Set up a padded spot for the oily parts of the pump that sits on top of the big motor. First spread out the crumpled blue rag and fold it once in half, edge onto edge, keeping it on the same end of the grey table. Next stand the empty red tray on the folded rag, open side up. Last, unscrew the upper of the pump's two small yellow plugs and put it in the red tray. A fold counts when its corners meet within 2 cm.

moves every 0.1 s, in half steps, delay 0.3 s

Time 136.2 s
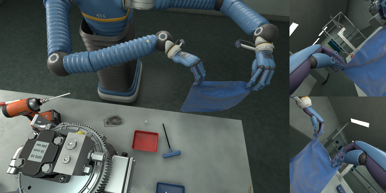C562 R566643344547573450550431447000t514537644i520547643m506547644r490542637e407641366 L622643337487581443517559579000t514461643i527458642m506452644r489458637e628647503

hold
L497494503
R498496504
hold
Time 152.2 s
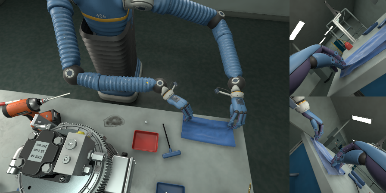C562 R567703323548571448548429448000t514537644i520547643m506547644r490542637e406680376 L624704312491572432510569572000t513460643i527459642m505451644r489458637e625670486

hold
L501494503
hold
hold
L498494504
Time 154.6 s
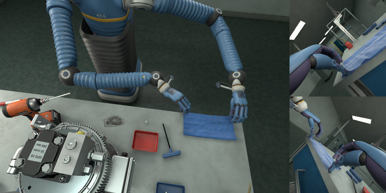C562 R561701334547572449549430447032t515517644i523564642m506564642r489565637e400681376 L627702322491573433510568573031t515482644i523436642m506436642r489435637e624670495

R482470525506500505500 L498468523512500499500e510446507
R490480517 L498478514509500500500e505472498
Le502496496
hold
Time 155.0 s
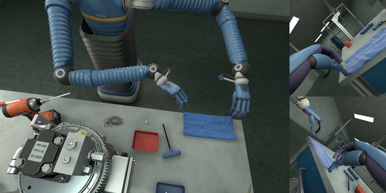C562 R557695341545575452551434445030t515519644i523564642m506564642r489565637e396676373 L628696329492580440510560579030t515481644i523436642m506436642r489435637e627653500

R497496501
hold
hold
L497494503
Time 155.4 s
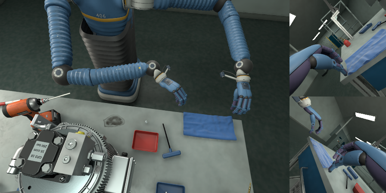C562 R555693343544577453552436443030t515519644i523564642m506564642r489565637e396675372 L628694331492582444510557582030t515481644i523436642m506436642r489435637e628649501

L495494502
hold
hold
R499496502
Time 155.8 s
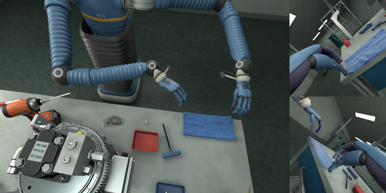C562 R555693343544577453552436444030t515519644i523564642m506564642r489565637e395675372 L628694331492582444511557581030t515481644i523436642m506436642r489435637e628648501

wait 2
R478494510500498500500 L481482498503498499500t500504500i500496500m500496500r500497500
R456490519 L463466494505500498500t500507500i500493500m500493500r500493500e510448483
R430486527502496501500 L441452490510500498500t500510499i500490500m500490500r500490500e511444472
R418486535501494503500 L431442488512500497500t500511499i500490500m500490500r500490500e510456469
R405486538501494503500 L420436483514500498500t500511499i500489500m500489500r500490500e510474465
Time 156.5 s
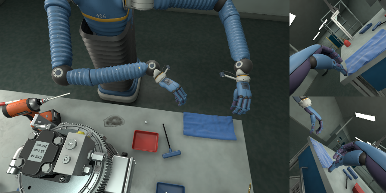C562 R554693343544577453552436444030t515519644i523564642m506564642r489565637e394675372 L627693331492582444510557582032t515482644i523435642m506435642r489434637e629645500

R400488540504494502500e409494498 L414436480514500498500t500511498i500490500m500489500r500490500
R397488538504494502500e405492500 L409444478516500499500t500511498i500489500m500489500r500489500
R396488536501494503500e401488505 L406454474516500499500t500511498i500489500m500490500r500489500
R395492533501492503500e396488511 L401468470514500498500t500511501i500489500m500490500r500489500
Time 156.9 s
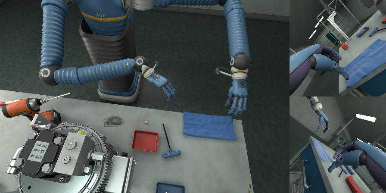C562 R537690350545577455555437445030t515519644i523564642m506564642r489565637e377674371 L614683328494587451511549586058t515495644i523422642m506422642r489422637e630636495

R393494528501490503500e391486518 L399478467514500498500t501506501i500490500m500490500r500489500
R392500525502490501500e385486524 L400492465514500498500t500513499i500490500m500489500r500490500
R391504521502490501500e382484532 L398498464514500498500t500512497i500490500m500489500r500490500
R391506518500488500500e380482540 L400500465514500498500t500513496i500489500m500489500r500490500
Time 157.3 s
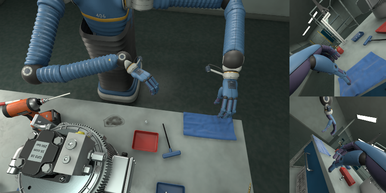C562 R516689357546578458558438447030t515519644i523564642m506564642r489565637e355672372 L594674323495592461512539591085t515508642i523408642m506408642r489407637e632634483

R390508515500488500500e379480548 L398498464514500498500t500509497i500492500m500492500r500491500
R390510513502488501500e380478555 L399500462514500498500
R390508513502488501500e382472560 L400498463514500498500
R390508515500488500500e386470566 L402500464514500498500
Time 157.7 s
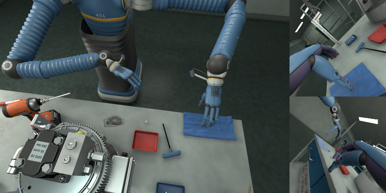C562 R493690362549578462562438452030t515519644i523564642m506564642r489565637e329669379 L573674315496596471512529595113t515522641i523394643m506394642r489393638e631630464

R390510513500490500500e390468573 L400500465512500499500
R390510513502490501500e393462579 L399498462512500499500
R390508513502488501500e397458585 L400498463514500498500
R389510513500488500500e404456588 L400500463514502498500
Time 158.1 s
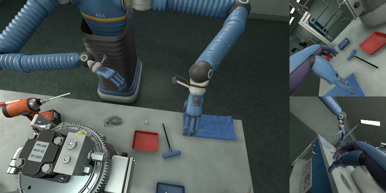C562 R470693365552579466566438457030t515519644i523564642m506564642r489565637e303664392 L552675308498598482512518598116t515527639i523390643m506390642r489388637e627626442

R390510513500488500500e410452591 L400502463514502498500
R390510513502488501500e421446591 L408508466512500497500
R390508513502488501500e427442592 L418516469512500499500
R390508513500490500500e437438590 L436530477507500499500
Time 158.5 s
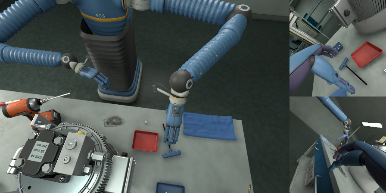C562 R447695368554579470569438462030t515519644i523564642m506564642r489565637e281656411 L531676300499600492513508599116t515527639i523390643m506390642r489388637e618621419

R391510512500490500500 L455542484
R396508511502488501500 L471548487
R403510510502490501500 L478556490
R423508509502492501500 L484552492
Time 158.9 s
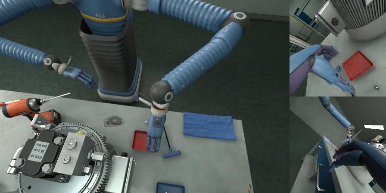C562 R424698371556579474572438468030t515519644i523564642m506564642r490565637e265645431 L514681293500600501513499599116t515527639i523390643m506390642r489388637e607618401

R445504505502494501500 L486542496
R471500502 L494522499
hold
R499498502
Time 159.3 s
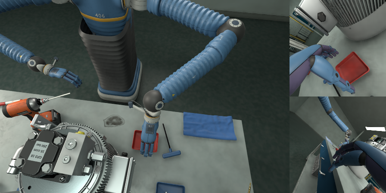C562 R404700373558579478574438473030t515519644i523564642m506564642r490565637e256633447 L508692291501600501513499599116t515527639i523390643m506390642r489388637e604622396

hold
L500496500
hold
hold
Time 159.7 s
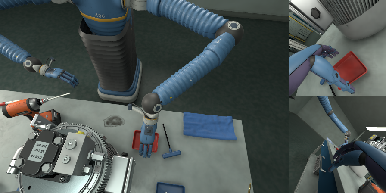C562 R400700374558579480574438474030t515519644i523564642m506564642r490565637e255631450 L508695290500600500513500599116t515527639i523390643m506390642r489388637e603623395

R500498500 L502498501
L503498499
R502498501
hold
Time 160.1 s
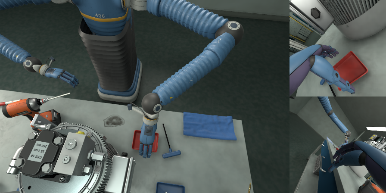C562 R400700374558579480574439474030t515519644i523564642m506564642r490565637e255631450 L508695290500600500513500599116t515527639i523390643m506390642r489388637e603623395

hold
R499498502
hold
L501496503
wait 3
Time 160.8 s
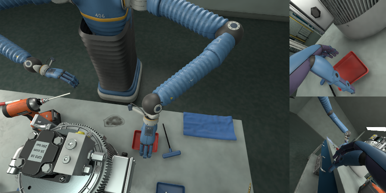C562 R401701373558579480574439474030t515519644i523564642m506564642r489565637e256631449 L508696290500600500513500599116t515527639i523390643m506390642r489388637e603624395

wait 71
L499508502
L498520504
L500528504
L500528504
L500524504
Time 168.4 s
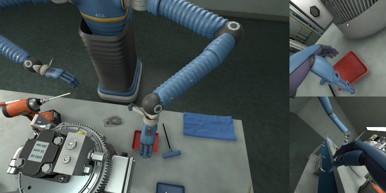C562 R401700373558579480574439474030t515519644i523564642m506564642r489565637e256631449 L508697290500600500513500599116t515527639i523390643m506390642r489388637e603624395

L500520504e494504493
hold
L499500502
hold
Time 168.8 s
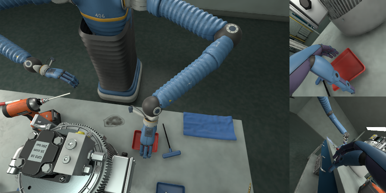C562 R401701373558579480574439474030t515519644i523564642m506564642r490565637e256631449 L508703290500600500513500599116t515527639i523390643m506390642r489388637e603627395

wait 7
Lt500491503i500502500m500503500r500503500
Lt500487503i500506500m500506500r500507500
Lt500487504i500509500m500509500r500509500
Lt500491502i500510500m500510500r500510500
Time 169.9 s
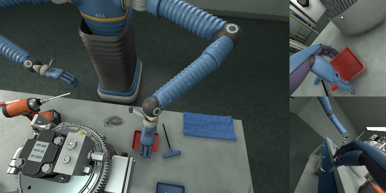C562 R401701373558579480574439474030t515519644i523564642m506564642r490565637e256631449 L508704291500600500513500599116t515527639i523390643m506390642r489388637e603626395

Lt500497502i500510500m500510500r500510500
Lt500502499i500509500m500505500r500505500
Lt500495501i500501500m499500500r500501500
Lt500481503i500504501m500501500r500501500
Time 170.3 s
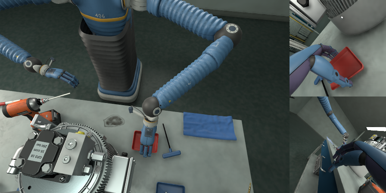C562 R401701373558579480574439474030t515519644i523564642m506564642r489565637e256631449 L508704291500600500513500599097t515513643i523400642m506400642r489400637e603626395

Lt501471503i499509501m500504500r500504500
Lt501475503i499513501m500506500
Lt501474500i499518499m500512499
hold
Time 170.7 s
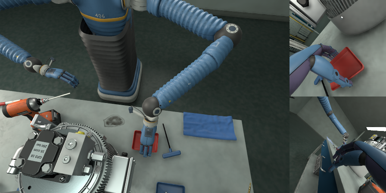C562 R401701373558579480574439474030t515519644i523564642m506564642r489565637e256631449 L508704291500600500513500599095t515511643i523402643m506401642r489401637e603626395

Lr501506500
Lm500509500r501506500
hold
hold
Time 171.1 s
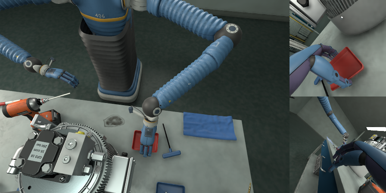C562 R401701373558579480574439474030t515519644i523564642m506564642r490565637e256631449 L508704291500600500513500599092t515510642i523403642m506403642r489402637e603626395

L501478503
L505456503
L511432505
L518420508
L542428515e522478530
L570446521e535486549
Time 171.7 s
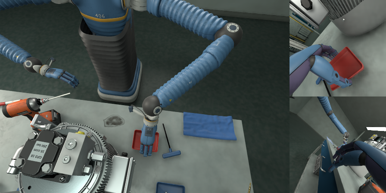C562 R401701373558579480574439474030t515519644i523564642m506564642r489565637e256631449 L509701291501600500513500599092t515510642i523403642m506402642r490402637e603625395

L592470525e543500564
L602488527e546510572
L606498529e544510573
L606500529e538510570
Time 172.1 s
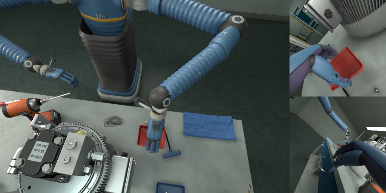C562 R401701373558579480574439474030t515519644i523564642m506564642r490565637e256631449 L517687293501600500513500599092t515510642i523403642m506402642r490402637e609621403

L604496528e536510574
L604494528
L606498529
L606500529
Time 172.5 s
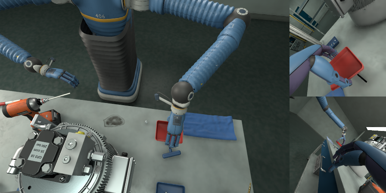C562 R401701373558579480574439473030t515519644i523564642m506564642r490565637e256631449 L539687299500600500513500599092t515510642i523403642m506402642r490402637e619623420

L604496528t500474501m500510499r500506500
L603496530
L599500528
L589504526
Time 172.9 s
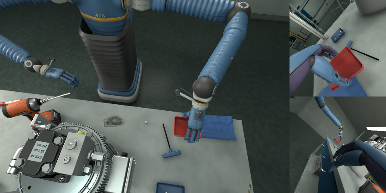C562 R401701373558579480574439474030t515519644i523564642m506564642r490565637e256631449 L562687305500600500513500599092t515510642i523403642m506402642r490402637e625626436

L572512520
L552522515
L539532511
L530536507
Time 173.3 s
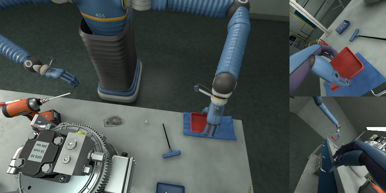C562 R401700373558579480574439474030t515519644i523564642m506564642r490565637e256631449 L583688310500600500513500599092t515510642i523403642m506402642r489402637e629628449

L525538507
L522534506
L514520504
hold
